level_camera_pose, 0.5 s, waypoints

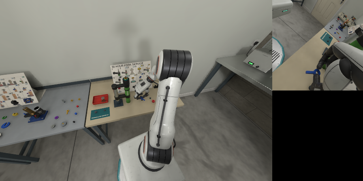R 49 680 523, 0 100 1, -93 0 -36, 7, tips 24 46 155, 25 85 156, 9 63 89, -14 61 80, -31 59 72. Base. Head -23 48. Camera 1521, 0 74 67, 100 0 0
R512670381500600501407500464007t500500500i500500500m500500500r500500500l500500500 B500500500 E500500

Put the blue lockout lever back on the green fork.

R508621381500600500400500495000t501507497i501494497l501500500
